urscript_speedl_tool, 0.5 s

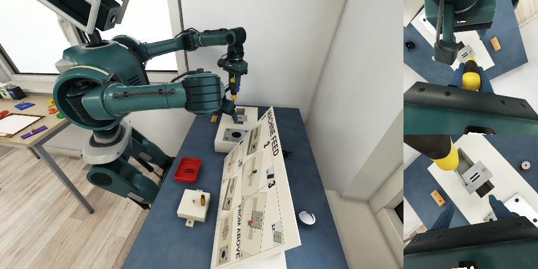R 89 477 739, 33 86 38, 75 0 -67, 80. L 123 358 786, 1 100 0, -49 0 87, 29. Base. Camera 577, -4 62 79, 100 7 0

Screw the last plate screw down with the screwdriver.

speedl(in_tool([0.000, 0.000, 0.000, 0.00, 0.00, 0.00]), a=5) # right
rq_move(69) # right
speedl(in_tool([-0.002, -0.001, -0.020, 0.00, 0.01, 0.06]), a=5) # left
rq_move(255) # left
set_base([0.000, 0.000, 0.000])
